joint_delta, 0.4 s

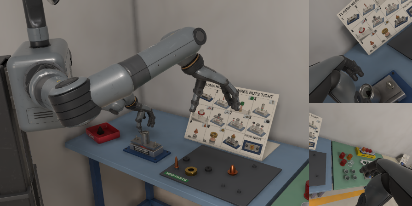R joints 49 92 -32 109 -99 71 -145, 542 -269 440, 0 0 -100, 100 0 0, 96, tips 17 -13 122, 29 106 123, 6 107 125, -18 107 121. L joints -20 48 -24 128 -5 -78 82, 406 333 128, 0 0 -100, -77 -64 0, 54, tips 17 -12 124, 27 -82 125, 6 -82 124, -13 -40 66. Torso joints 817. Camera 230 -1270 853, 13 93 -35, 98 -16 -7

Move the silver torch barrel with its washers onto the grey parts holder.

R500501501502500500501500 L487501501493492516504501t500500500i500500500m500500500r500500500
